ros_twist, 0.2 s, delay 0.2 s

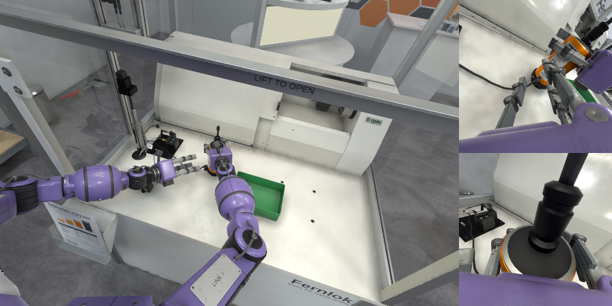R 856 -70 979, 84 49 -26, 51 -86 1, 48. L 742 -2 927, 80 -53 -29, -15 -64 75, 40. Camera 96 -299 1731, 69 14 -71, 29 -95 10

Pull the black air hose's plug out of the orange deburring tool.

right_twist: {linear: {x: -0.016, y: 0.013, z: -0.020}, angular: {x: -0.01, y: 0.05, z: 0.34}}
right_gripper: {position: 0.039}
left_twist: {linear: {x: 0.010, y: -0.042, z: -0.027}, angular: {x: 0.00, y: 0.00, z: -0.16}}
left_gripper: {position: 0.040}
